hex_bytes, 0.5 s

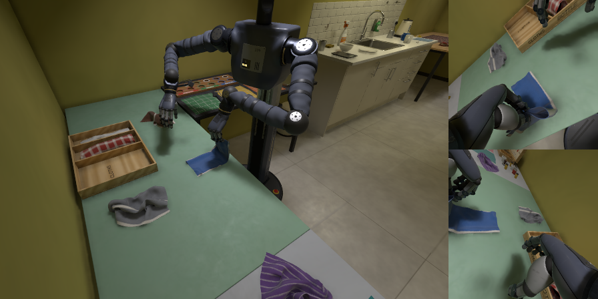R -254 580 983, 0 100 0, -12 0 -99, 80, tips 15 -1 124, 21 94 125, 4 94 125, -13 95 121, -27 94 107. L -16 612 885, 21 97 13, 78 -24 58, 0, tips 16 -40 126, 23 -54 126, 4 -55 126, -13 -47 122, -27 -49 109. Base. Camera 732, 1 61 79, 100 -2 0

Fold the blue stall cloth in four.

80080080080080080029C80080080080080080080080080080080080080080080080279A80779C7F17FCFFF800800800800800800800800800800800800800800800800800800
